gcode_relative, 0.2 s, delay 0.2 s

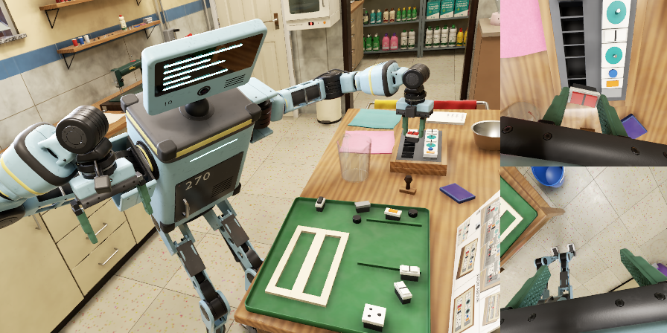R 380 -359 337, 0 0 -100, 0 -100 0, 110. L 414 673 128, 0 1 -100, 98 19 0, 44. Base. Camera 1068 -480 757, -73 49 -48, 62 77 -16

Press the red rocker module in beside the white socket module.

T2 G91 G1 X-21.4 Y33.6 Z-7.5 A0.2 B-0.2 C4.5 S33.7
